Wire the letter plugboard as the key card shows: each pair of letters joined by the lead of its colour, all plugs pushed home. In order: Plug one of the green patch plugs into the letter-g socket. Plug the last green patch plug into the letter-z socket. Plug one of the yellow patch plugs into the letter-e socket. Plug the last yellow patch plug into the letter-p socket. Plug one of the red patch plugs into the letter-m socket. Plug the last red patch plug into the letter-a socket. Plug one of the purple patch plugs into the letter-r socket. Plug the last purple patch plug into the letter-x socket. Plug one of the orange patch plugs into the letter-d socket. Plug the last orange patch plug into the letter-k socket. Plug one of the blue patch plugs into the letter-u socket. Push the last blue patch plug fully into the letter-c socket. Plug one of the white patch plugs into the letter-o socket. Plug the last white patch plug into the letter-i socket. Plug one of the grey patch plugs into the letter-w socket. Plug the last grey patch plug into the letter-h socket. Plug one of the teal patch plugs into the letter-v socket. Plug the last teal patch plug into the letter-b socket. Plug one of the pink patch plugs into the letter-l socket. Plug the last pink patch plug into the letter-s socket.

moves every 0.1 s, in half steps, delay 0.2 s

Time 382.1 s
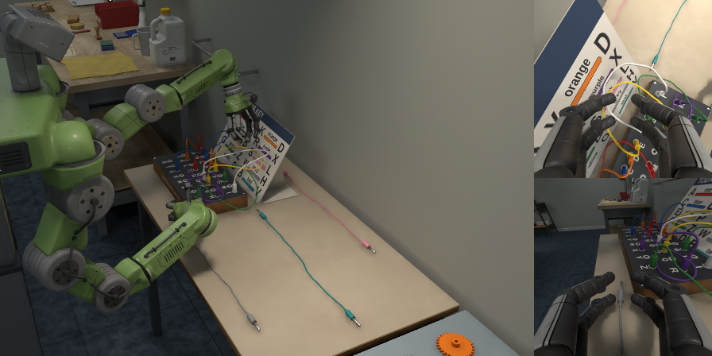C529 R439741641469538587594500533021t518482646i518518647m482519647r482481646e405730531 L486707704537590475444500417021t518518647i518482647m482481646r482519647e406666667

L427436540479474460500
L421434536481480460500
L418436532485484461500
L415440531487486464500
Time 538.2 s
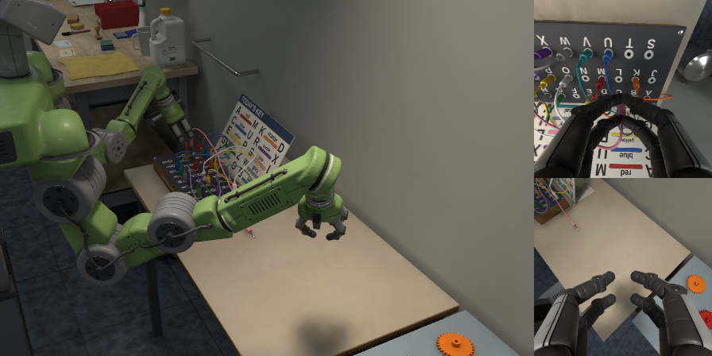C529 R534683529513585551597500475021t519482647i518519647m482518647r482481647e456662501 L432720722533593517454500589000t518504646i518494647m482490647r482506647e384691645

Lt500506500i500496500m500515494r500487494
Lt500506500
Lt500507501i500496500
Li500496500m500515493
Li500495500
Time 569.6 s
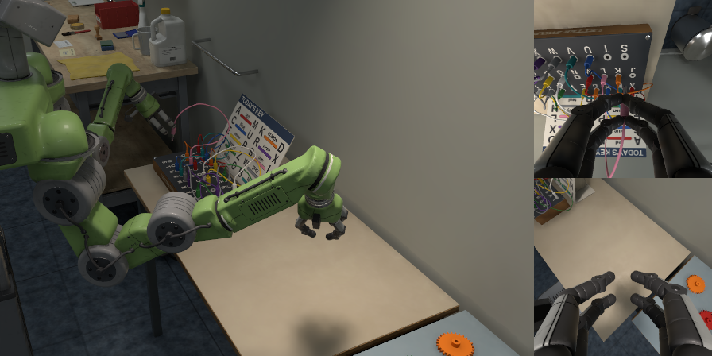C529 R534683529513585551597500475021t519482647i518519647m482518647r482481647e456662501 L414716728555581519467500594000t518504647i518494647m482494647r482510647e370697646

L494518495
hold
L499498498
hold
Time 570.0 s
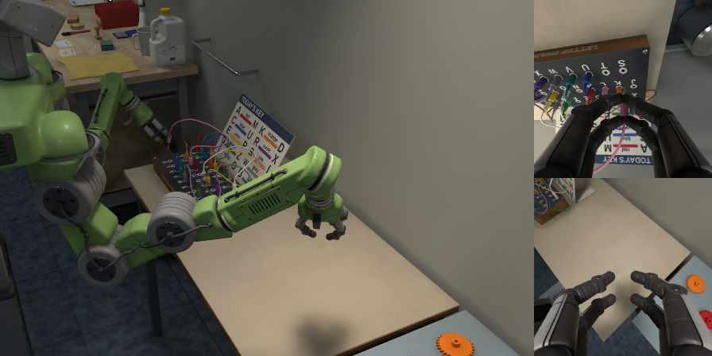C529 R534683529513585551597500475021t519482647i518519647m482518647r482481647e456662501 L412721727556581518470500595000t518504647i518494647m482494647r482510647e368699645

hold
hold
hold
Lt500497497i500506496
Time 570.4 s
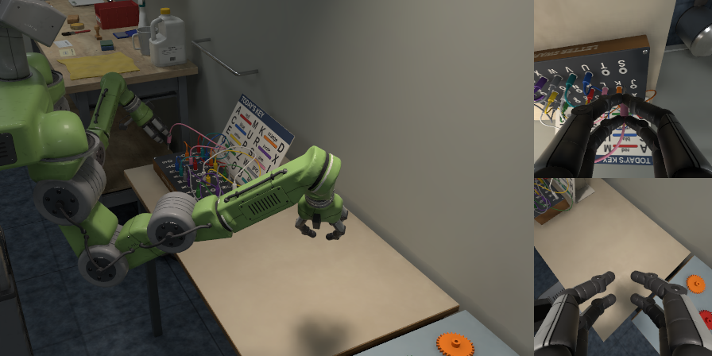C529 R534683529513585551597500475021t519482647i518519647m482518647r482481647e456662501 L412721727556581518470500595000t518504647i518494647m482494647r482511647e368699645

Lt500505499i500496500m500514493r500486494
L497498497500502500500t500506499
Lt500508501i500496500
L499498498500500500500i500496500
Li500496500
Li500496500m500510495r500490496
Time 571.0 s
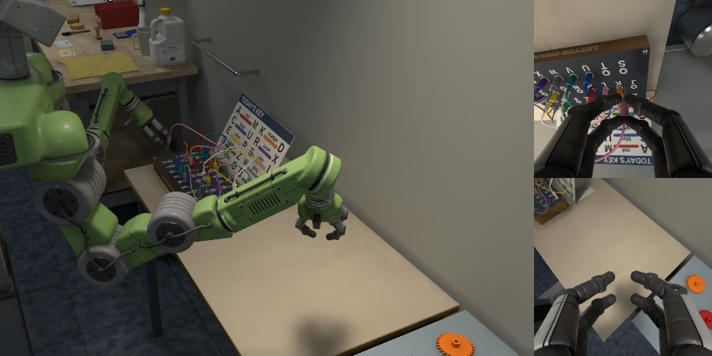C529 R534683529513585551597500475021t519482647i518519647m482518647r482481647e456662501 L412721727556581517471500596006t518512646i518490647m482494647r482511647e368699645

hold
hold
L497510497502500493500
L494524495504500486500
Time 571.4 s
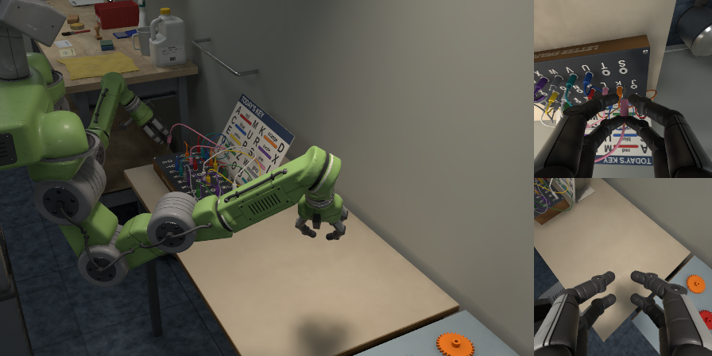C529 R534683529513585551597500475021t519482647i518519647m482518647r482481647e456662501 L413721727556581517470500596012t518514647i518486646m482494647r482511647e368699645

L492530494505500484500
L494528494507500481500
L496526493505500482500
L494524494505500484500
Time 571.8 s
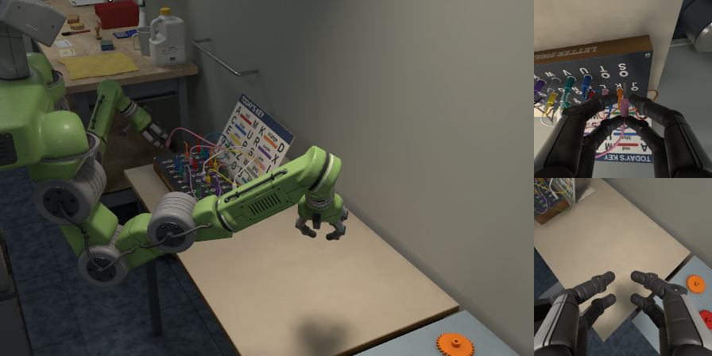C529 R534683529513585551597500475021t519482647i518519647m482518647r482481647e456662501 L412726727564575520471500596013t518514647i518485647m482494647r482511647e365704641

L496520495
L497516497
hold
hold
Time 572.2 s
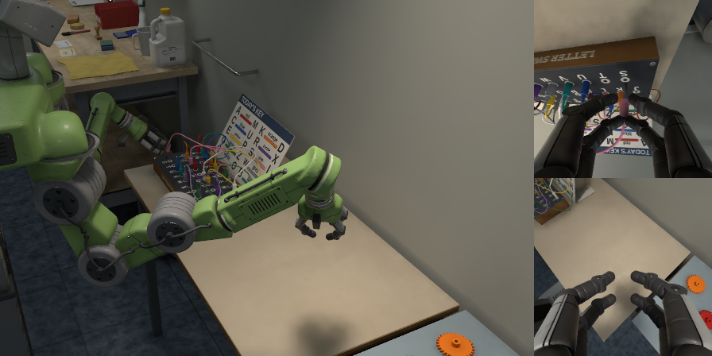C529 R534683529513585551597500475021t519482647i518519647m482518647r482481647e456662501 L411731726570568521471500596013t518514647i518485647m482494647r482511647e364708638

hold
hold
L506502500
L511504503
L513506502
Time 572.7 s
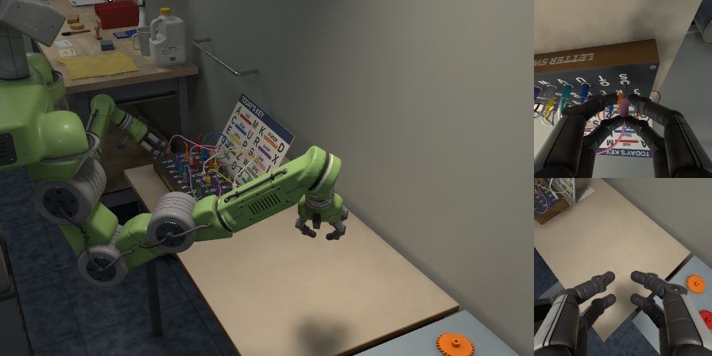C529 R534683529513585551597500475021t519482647i518519647m482518647r482481647e456662501 L411732726570568522471500596013t518514647i518485647m482494647r482511647e364708638

L511506503
L508504499
L506502498
L502502499
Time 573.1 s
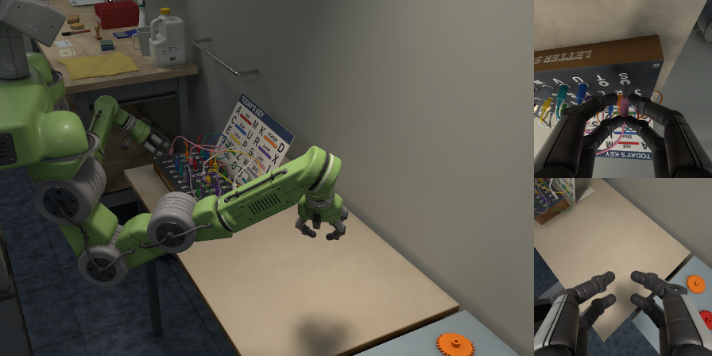C529 R534683529513585551597500475021t519482647i518519647m482518647r482481647e456662501 L414733727570568521471500596013t518514647i518485647m482494647r482511647e365708638

L499502498
hold
L499500498
hold
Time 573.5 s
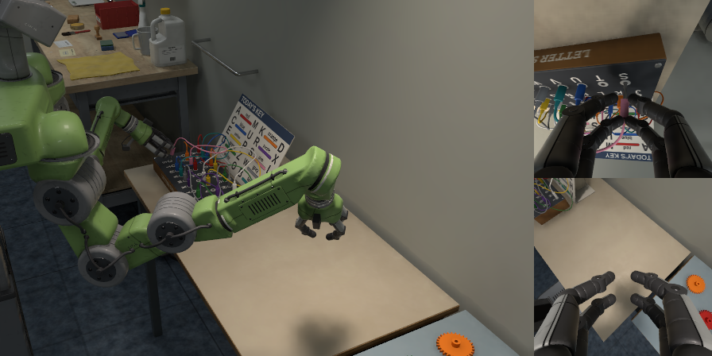C529 R534683529513585551597500475021t519482647i518519647m482518647r482481647e456662501 L415734727570568521471500596013t518514647i518485647m482494647r482511647e365708638

hold
L497498499
hold
hold
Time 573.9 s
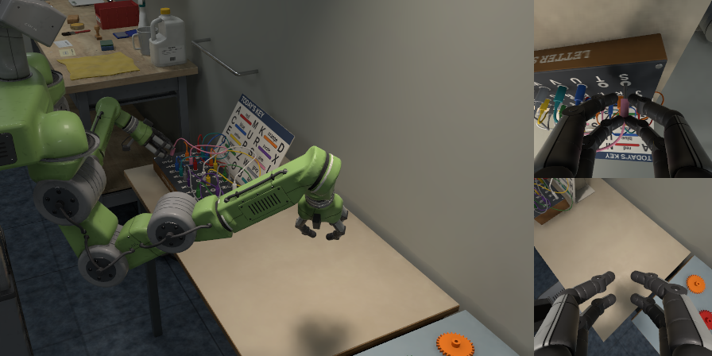C529 R534683529513585551597500475021t519482647i518519647m482518647r482481647e456662501 L415734727570568521471500596013t518514647i518485647m482495647r482511647e365708638

hold
L495498497
L490498495
L488498495
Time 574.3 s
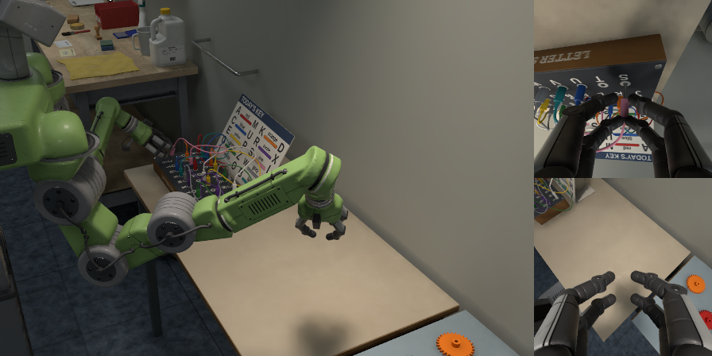C529 R534683529513585551597500475021t519482647i518519647m482518647r482481647e456662501 L415734727570568521471500596013t518514647i518485647m482494647r482510647e365708638

L490500495
L490502495
L488502495
L491502497
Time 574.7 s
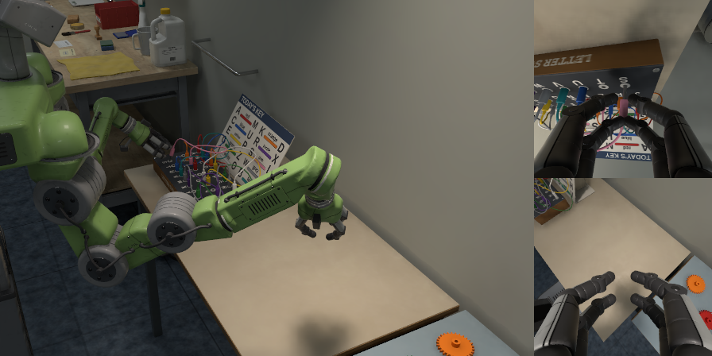C529 R534683529513585551597500475021t519482647i518519647m482518647r482481647e456662501 L413735726570568521471500596013t518514647i518485647m482497646r482509646e364709637

L492504496
L495504497
L497502497
hold
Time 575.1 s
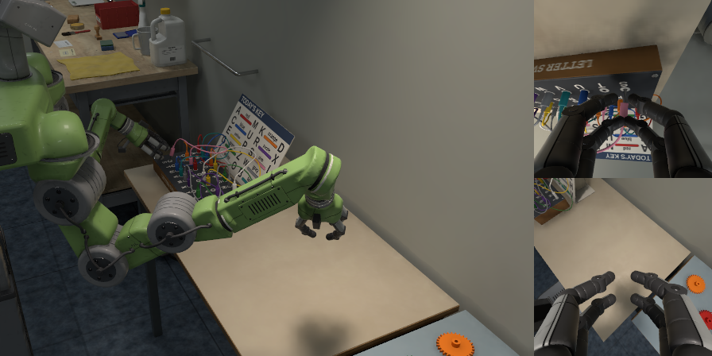C529 R534683529513585551597500475021t519482647i518519647m482518647r482481647e456662501 L411736726570568522471500596013t518514647i518485647m482497646r482509646e364709637

L497500499
hold
hold
L499496498499500504500m500489501r500506500
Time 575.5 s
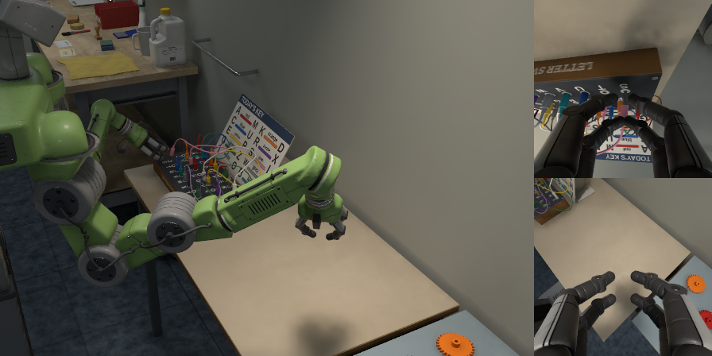C529 R534683529513585551597500475021t519482647i518519647m482518647r482481647e456662501 L411736726570568521471500596013t518514647i518485647m482497646r482509646e364709637

L499494498497502511500t500506500i500495500m500484501r500511500
L500492500492504521500i500494500m500485501r500511501
L500490500491504530500
L503490501490504535500m500496500
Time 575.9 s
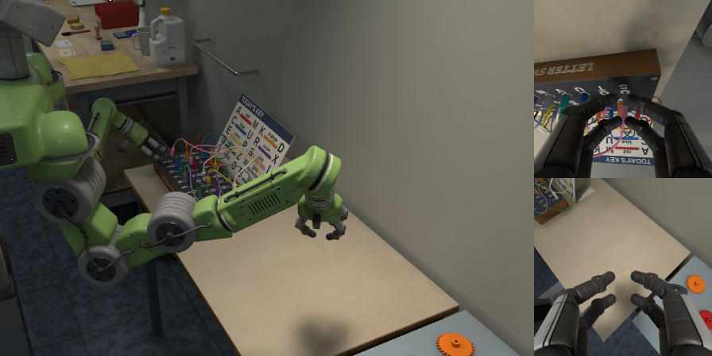C529 R534683529513585551597500475021t519482647i518519647m482518647r482481647e456662501 L411736725566572520472500596018t518517647i518483646m482486646r482515646e365707639

L505488503491506537500t500501500r500502500
L509486503491506537500
L511484503493506536500e539462536
L516486503492504534500e542462533
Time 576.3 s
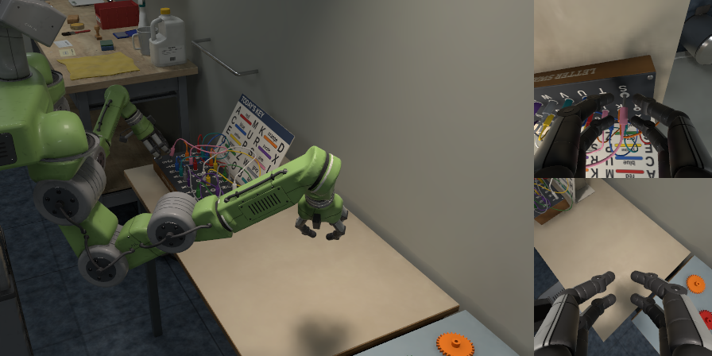C529 R534683529513585551597500475021t519482647i518519647m482518647r482481647e456662501 L411734726546588512475500597025t518520647i518480647m482480646r482520647e371699646

L516486505492504534500e544458532
L516486505495504529500e541458529
L515492501495504523500e534468521
L511494501498502513500
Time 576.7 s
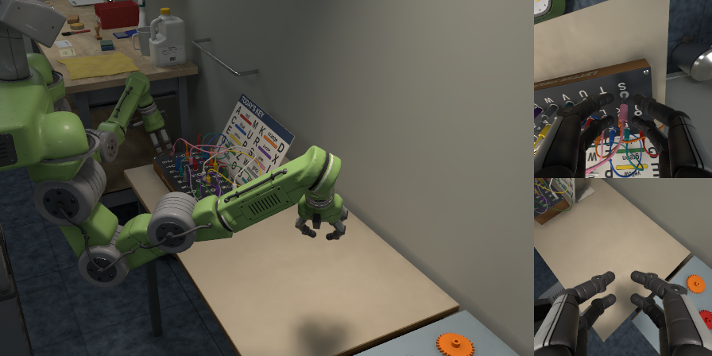C529 R534683529513585551597500475021t519482647i518519647m482518647r482481647e456662501 L414732727523597505479500598025t518521647i518480647m482480646r482521647e380690653

L504498501
hold
hold
hold
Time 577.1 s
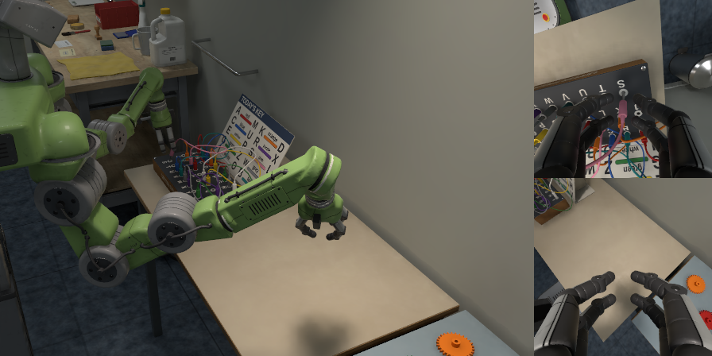C529 R534683529513585551597500475021t519482647i518519647m482518647r482481647e456662501 L416732728515599503480500598025t518521647i518480647m482480646r482521647e383688655

L499498498
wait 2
Lt500496500i500503500m500503500r500497500
Lt500494500i500505500m500505500r500494500
L497498497t500494500i500505500
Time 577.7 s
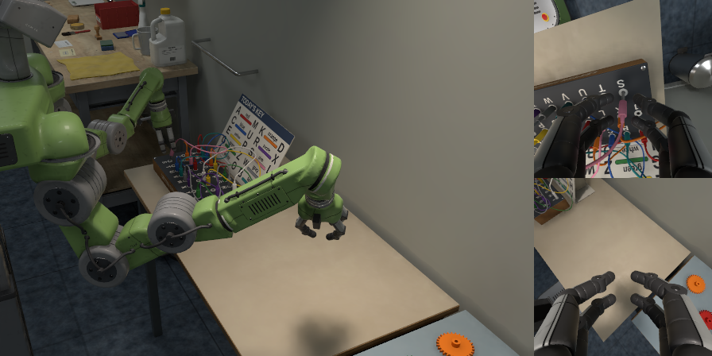C529 R534683529513585551597500475021t519482647i518519647m482518647r482481647e456662501 L416732728515599503480500598024t518520647i518480647m482480646r482520647e383688655

Lt500494500i500505500m500505500r500494500
Lt500494500i500505500m500505500r500494500
Lt500494500i500505500m500505500r500494500
Lt500494500i500505500m500505500r500494500
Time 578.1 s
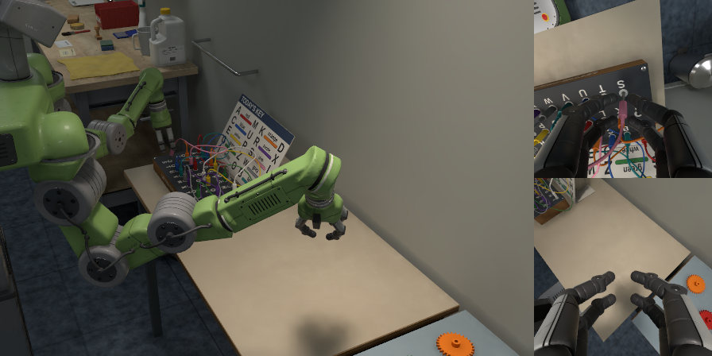C529 R534683529513585551597500475021t519482647i518519647m482518647r482481647e456662501 L416732728515599503480500598009t518511647i518486647m482486647r482513647e382688655

Lt500495500i500505500m500505500r500494500
Li500505500m500501500r500499500
Lt500496500i500505500r500499499
Lt500495499i500506499m500500499
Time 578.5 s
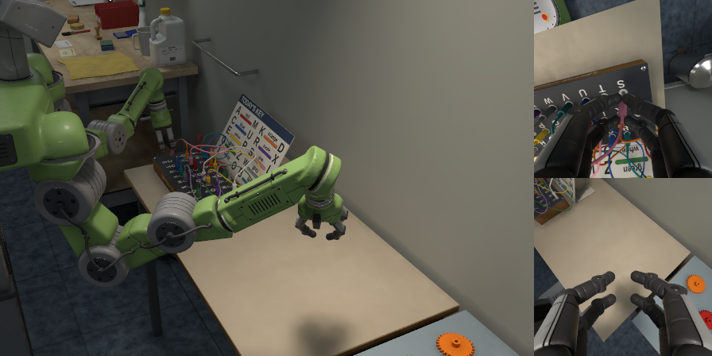C529 R534683529513585551597500475021t519482647i518519647m482518647r482481647e456662501 L416731728515599503480500598000t518505647i518492647m482489647r482509648e382688655

Lt500495499i500507499r500499499
Li500508499
Lt500495497i500507497m500505498r500495498
Lt500490495i500513493m500512495r500488495
Lt500485492i500521488m500519491r500481491
Lt500482490i500524486m500522489r500478488
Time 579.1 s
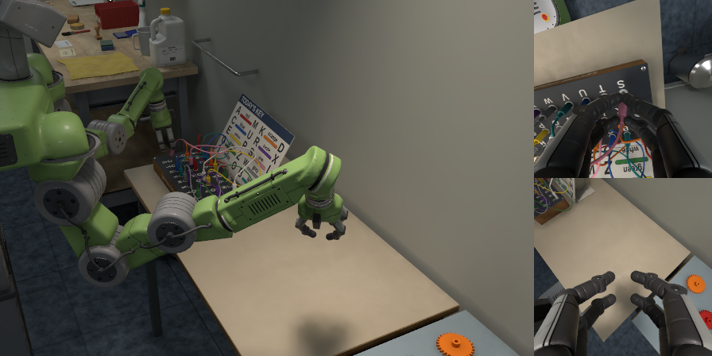C529 R534683529513585551597500475021t519482647i518519647m482518647r482481647e456662501 L416732728515599503480500598000t518504648i518493648m482489646r482508647e382688655

hold
Lt500483491
Lt500499498i500502498
Lt500505499i500496500m500514494r500487494
hold
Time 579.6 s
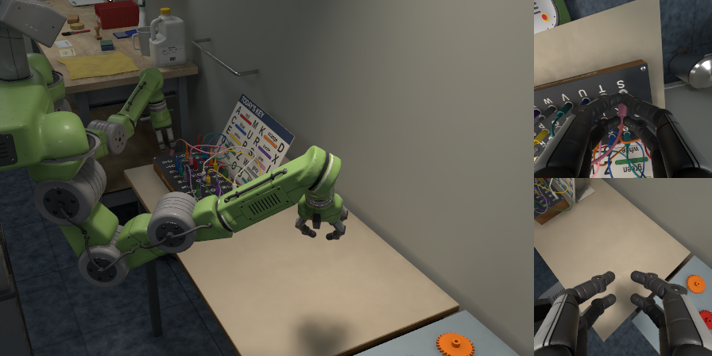C529 R534683529513585551597500475021t519482647i518519647m482518647r482481647e456662501 L416732728515599503480500598000t518504647i518493647m482490646r482507646e382688655

Lt500506500i500496500
Lt500507501i500496500
hold
hold
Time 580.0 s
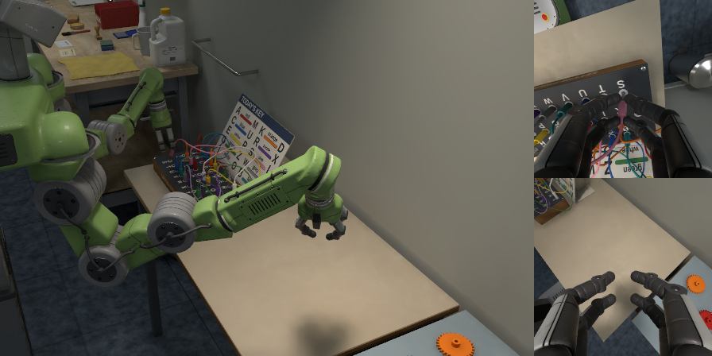C529 R534683529513585551597500475021t519482647i518519647m482518647r482481647e456662501 L416732728515599503480500598007t518511647i518488647m482490646r482508646e382688655

hold
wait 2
L495498497501500496500
L492498496501500489500
L488498495501500485500
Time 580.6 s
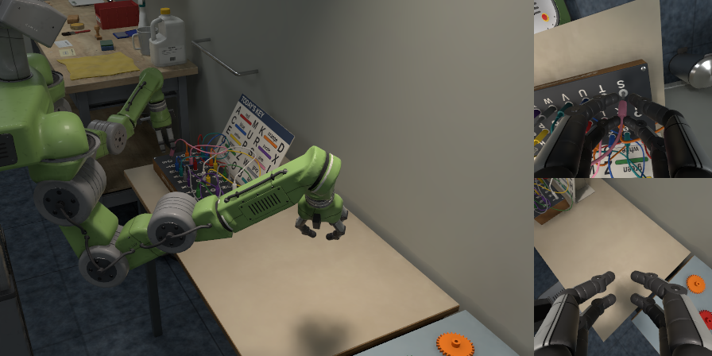C529 R534683529513585551597500475021t519482647i518519647m482518647r482481647e456662501 L416732728515599503480500598012t518514647i518487647m482490646r482508646e382689654

L486500496503500482500
L486502496502500480500
L489502497502500480500
L489502497501500483500
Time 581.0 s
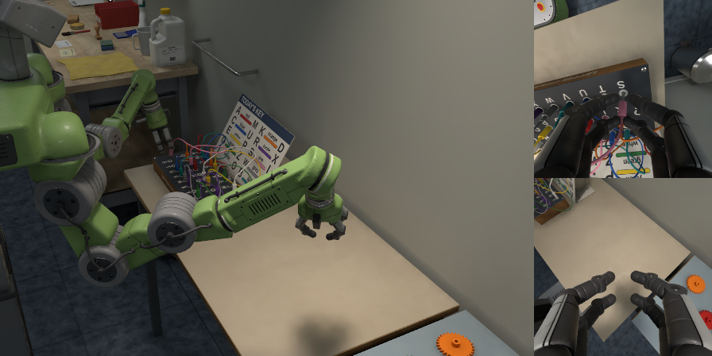C529 R534683529513585551597500475021t519482647i518519647m482518647r482481647e456662501 L414732727526596505480501598012t518514647i518487647m482490646r482508646e377692652

L491502497502500487500
L495504497501500491500
L497506499
L499508498
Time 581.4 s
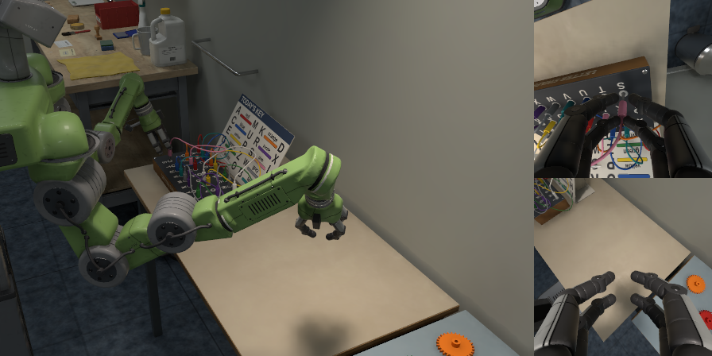C529 R534683529513585551597500475021t519482647i518519647m482518647r482481647e456662501 L412733727537593506480502598012t518514647i518487647m482490646r482508646e374695651

L499508496
hold
hold
L499506498
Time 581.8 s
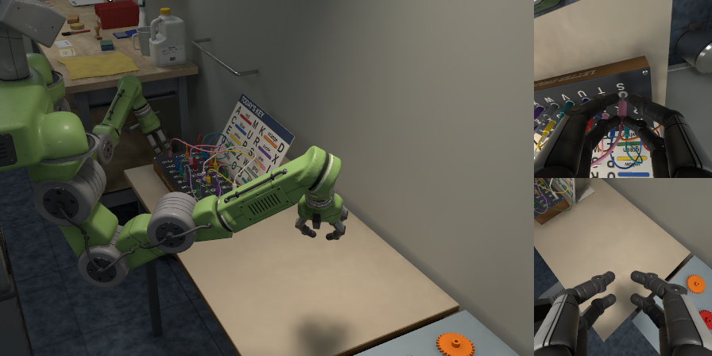C529 R534683529513585551597500475021t519482647i518519647m482518647r482481647e456662501 L412734727538592507480501598012t518514647i518487647m482490646r482508646e373696650

hold
hold
L499510498
L499514498500500500500
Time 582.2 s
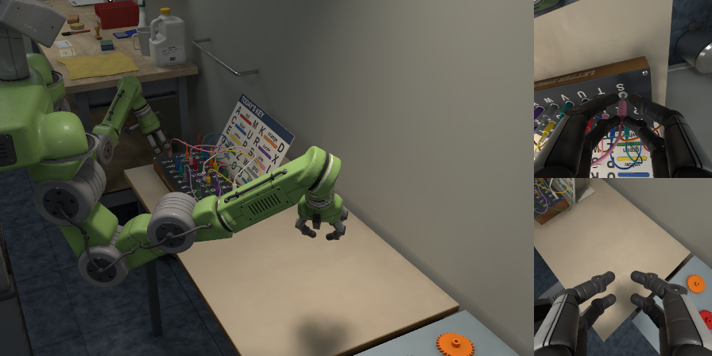C529 R534683529513585551597500475021t519482647i518519647m482518647r482481647e456662501 L412734727538592507480501598012t518514647i518487647m482490646r482508646e373696650

L499516498
L499520498
L499528498498500501500
L501534497
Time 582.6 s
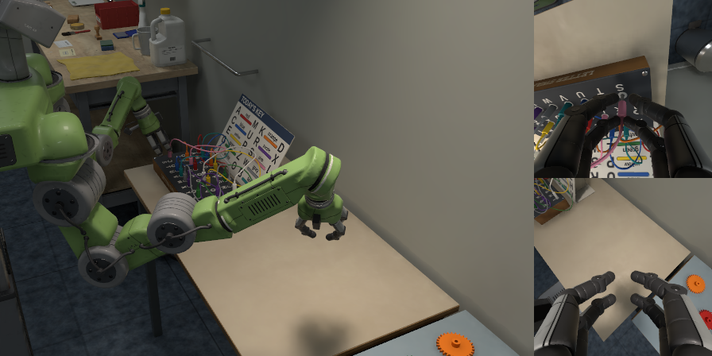C529 R534683529513585551597500475021t519482647i518519647m482518647r482481647e456662501 L412735728539592507480501598012t518514647i518487647m482490646r482508646e373697650

L503540497i500499499
L505548496
L506544498
L506532498
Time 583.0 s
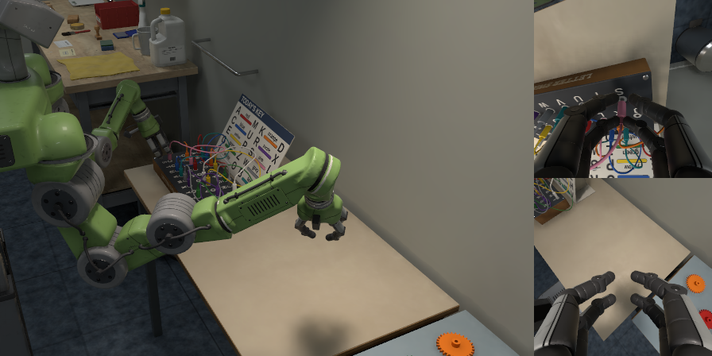C529 R534683528513585551597500476021t519482647i518519647m482518647r482481647e456662501 L412738728540591508480501598012t518514647i518486646m482489646r482507645e373698650

Lm500509497r500493497
L503524497
L501510497
L499496496
L499494496
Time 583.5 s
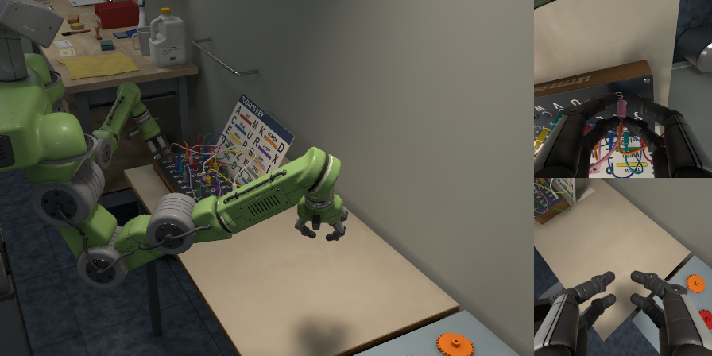C529 R534683528513585551597500475021t519482647i518519647m482518647r482481647e456662501 L412739728540591507480501598013t518514647i518486646m482490645r482508645e373698650

Lm500506498r500494498
hold
hold
L501502497
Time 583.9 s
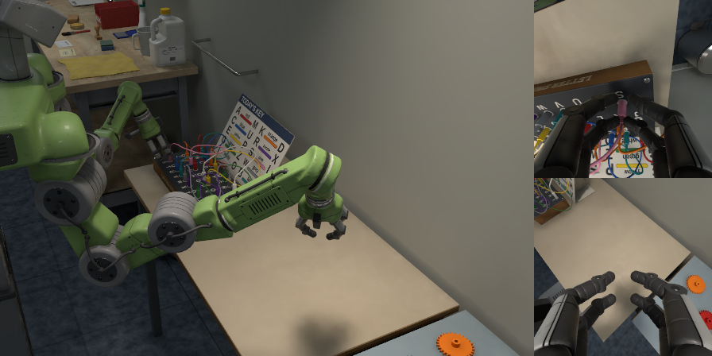C529 R534683529513585551597500475021t519482647i518519647m482518647r482481647e456662501 L412739728539592507480502598013t518514647i518486646m482489646r482508645e373698650

L502508499
L504514499
L506522498
L504526499
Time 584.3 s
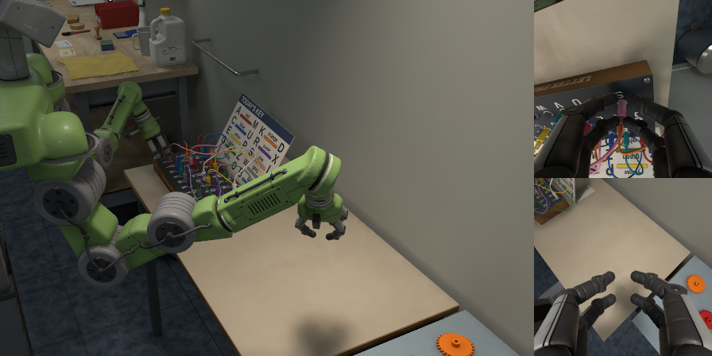C529 R534683529513585551597500475021t519482647i518519647m482518647r482481647e456662501 L412739728539592507480501598013t518514647i518486646m482489645r482507645e373698650

L501526497m500504499r500497499
hold
hold
L497510497
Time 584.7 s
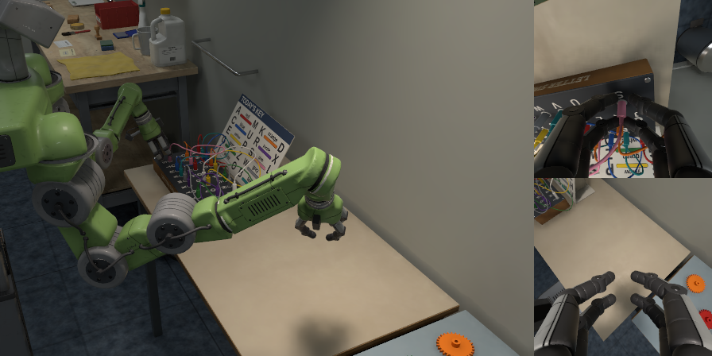C529 R534683528513585551597500475021t519482647i518519647m482518647r482481647e456662501 L413740728540591508480501598013t518514647i518486646m482490644r482507644e373698650

L494498495
L495498497
hold
hold
hold
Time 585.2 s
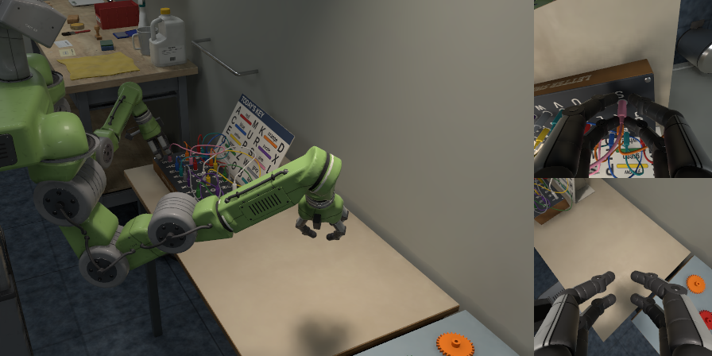C529 R535683529513585551597500475021t519482647i518519647m482518647r482481647e456662501 L413739728539592507480502598013t518514647i518486646m482489645r482507645e373698650

hold
hold
L497500499503500501500m500503499r500497499
L497498497m500501500r500499500
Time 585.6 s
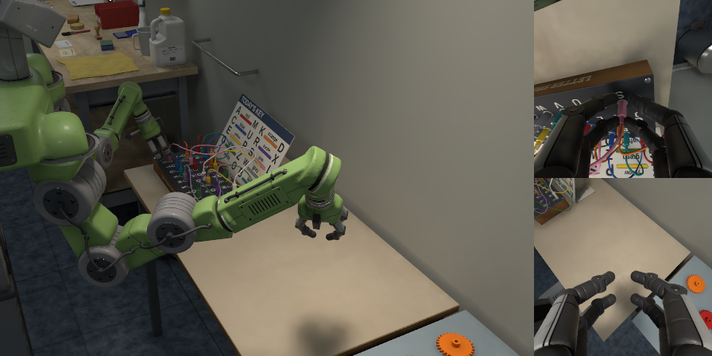C529 R534683529513585551597500475021t519482647i518519647m482518647r482481647e456662501 L412739728539592507480502598013t518514647i518486646m482490645r482508645e373698650

L497496497m500499500r500501500
L495492497t500502500i500498500r500501500
L489488497t500503500i500497500m500498500r500502500
L481484493t500503500i500496500m500497500r500502500
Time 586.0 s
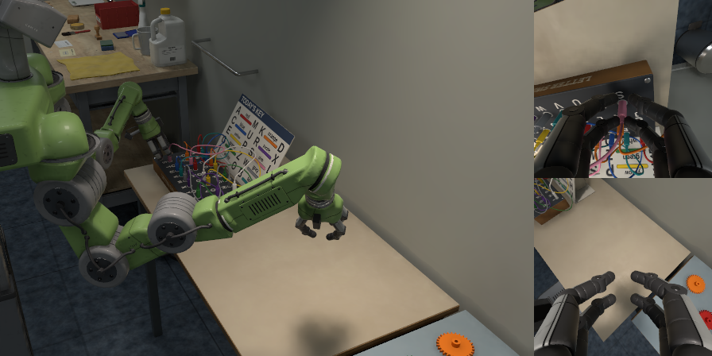C529 R534683529513585551597500475021t519482647i518519647m482518647r482481647e456662501 L412739727538592507480501598013t518515647i518485646m482489646r482509645e373698649

L474480490t500505500i500494500m500494500r500508500
L465476484500502500500t500507500i500493501m500491501r500511501
L455474477t500505500i500496500m500492501r500510501
L449474470500504500500i500498500r500507501
